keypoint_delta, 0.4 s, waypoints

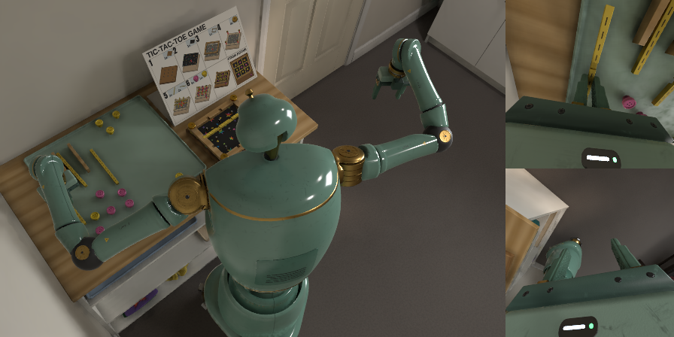R 538 1182 1056, 0 100 0, 100 0 6, 75. L -545 1350 688, -1 100 -1, 73 1 68, 9. Base. Camera 1386, 5 85 53, 100 -5 0

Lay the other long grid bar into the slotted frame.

R500500500 L508462506497501497502501505 B500500500
